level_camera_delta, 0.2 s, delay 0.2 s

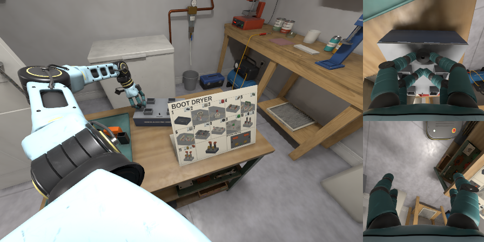R 414 289 -9, 0 100 0, -74 0 67, 112, tips 19 -66 131, 19 66 131, -19 66 131, -19 -66 131. L -233 505 581, 26 96 0, -1 0 100, 21, tips 18 17 130, 19 -20 130, -19 -5 129, -19 5 129. Base. Head 42 48. Camera 603, 0 75 67, 100 0 0

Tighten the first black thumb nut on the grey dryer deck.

R500500500500500500500 L498500495500543500485t500482493i501531484m500523485r500477485 B500500500
